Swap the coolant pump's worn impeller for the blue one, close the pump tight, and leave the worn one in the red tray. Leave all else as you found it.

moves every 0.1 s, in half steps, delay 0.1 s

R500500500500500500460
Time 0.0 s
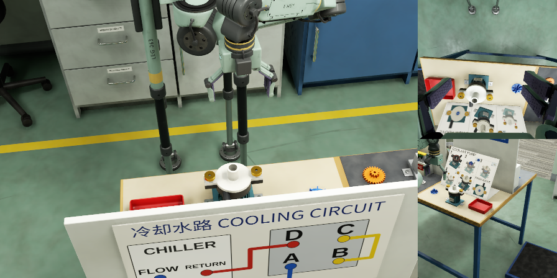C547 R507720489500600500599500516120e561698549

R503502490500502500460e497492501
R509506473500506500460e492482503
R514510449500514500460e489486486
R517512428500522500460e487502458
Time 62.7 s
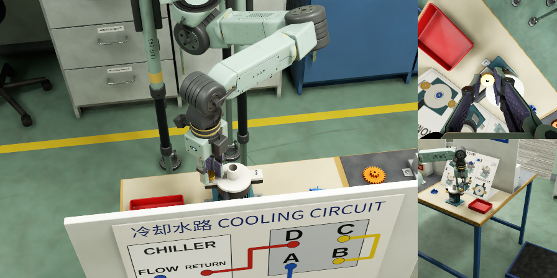C547 R487747454500600500556500583024e547699521

R500498500500388500500e501502498
R500498500500388500500e499496502
R500498500500390500500e500500500
R500498500500388500500
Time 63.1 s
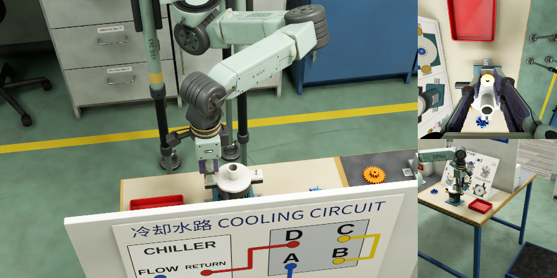C547 R488747454500600500480500598024e547698521

R500498500500388500500e501502498
R500498500500390500500
R500498500500390500500e504510497
R500498500500388500500
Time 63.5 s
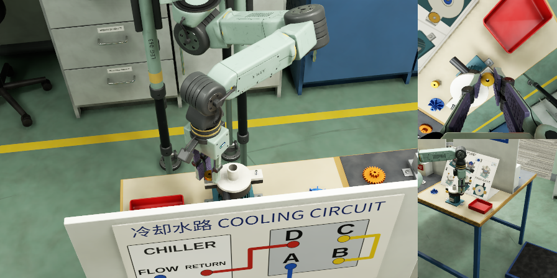C547 R488747454500600500416500554024e547698521

R500498500500388500500e502504501
R500498500498388499500e500500500
R500498500500388500500e499496502
R500498500500388500500e501498503
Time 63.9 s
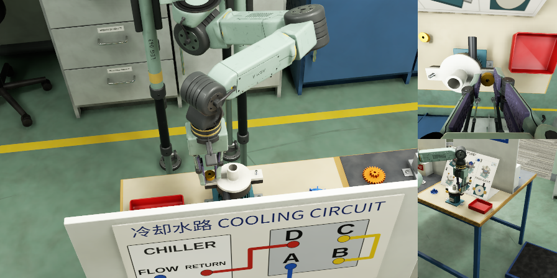C547 R488747454500600500403500478024e547699521

R498498499500388500500e498498499
R498498499500390500500e503506499
R498498499498390499500
R500498500500388500500e499502497
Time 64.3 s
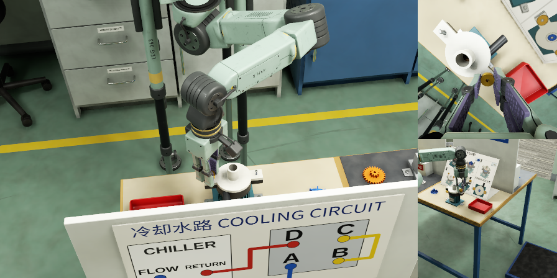C547 R488747454500600500448500415024e547698521

R500498500500388500500e500500500
R500498500500398500500
R500498500500436500500
R500498500500474500500
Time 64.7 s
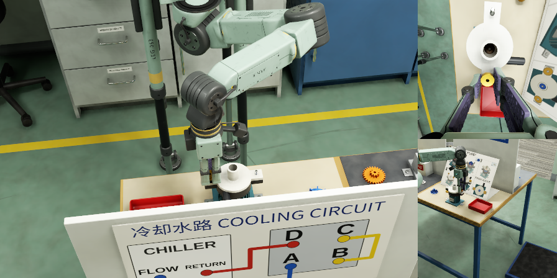C547 R487747454500600500524500403024e547697522

hold
hold
R500498500500502500514
R500498500500504500510
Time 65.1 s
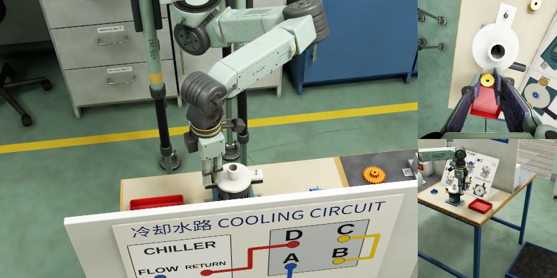C547 R487747454500600500535500406024e547695522

R500498500500508500500
R500500500500518500500
R500502500500552500500
R500502500500588500500
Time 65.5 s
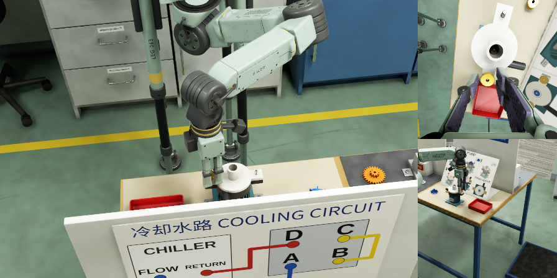C547 R487746454500600500528500404034e547696522

R500502500500606500500
R500500500500612500500e506540483
R500500500498610499500
R500500500498610499500
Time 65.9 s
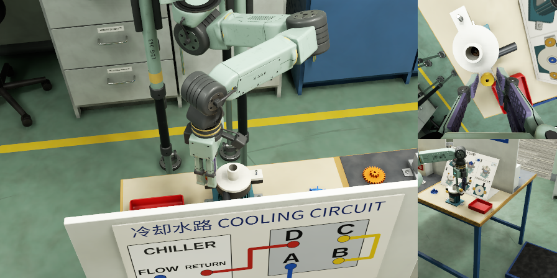C547 R487746454499600500460500408034e548703519

R500500500500612500500e498514490
R500500500501612498500e497500496
R500502500500610500500
R500502500500608500500e500498500
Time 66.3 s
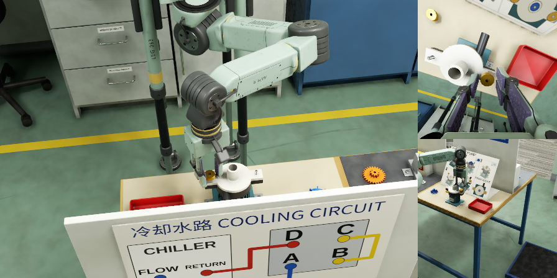C547 R487746454500600500406500465034e548706517

R500502500500610500500
R500498500500610500500e500502500
R500500500500610500500e497494501
R500498500500610500500
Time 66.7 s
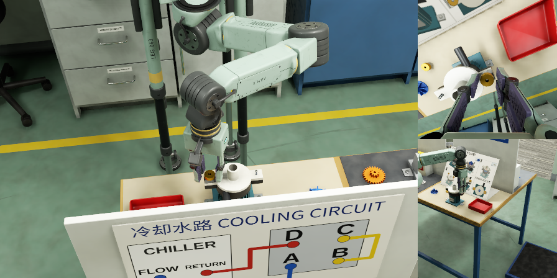C547 R487747454500600500409500542034e548708517

R499498502500610500500e503498504
R500502500500612500500e501496503
R502500501500610500500e501498503
R500500500500612500500e501496503
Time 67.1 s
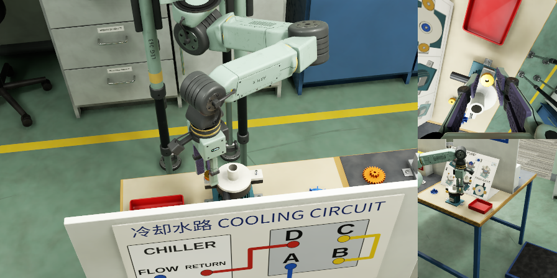C547 R487747454500600500465500594034e548707517

R501500498500612500500
R500500500500612500500e500498500
R500502500500610500500e499496502
R500498500500608500500
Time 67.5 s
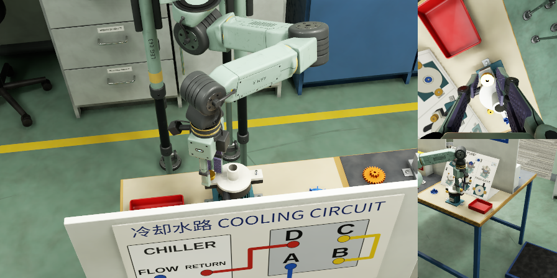C547 R487747454500600500544500590034e548707517

R500500500500608500500e498498499
R500502500500612500500e500498500
R500500500500612500500e500500500
R500500500500604500500e499496502
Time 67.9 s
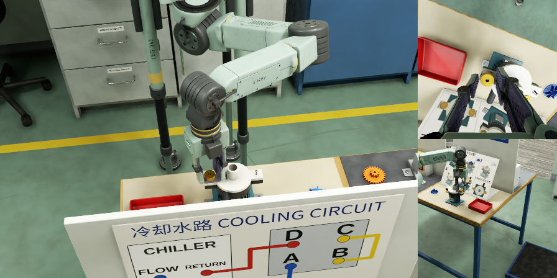C547 R488747454500600500595500532034e548707517

R500500500500564500500
R499498502500526500500
R500500500
hold
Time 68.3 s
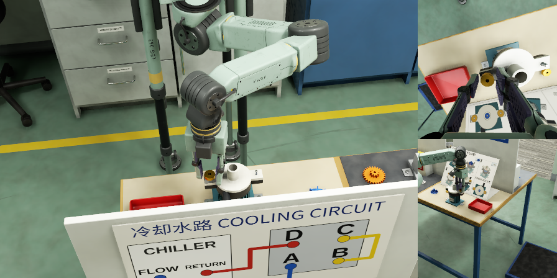C547 R487747454500600500598500483034e548707518

R500500500500498500481
R500500500
R500500500500496500500
R500500500500492500500
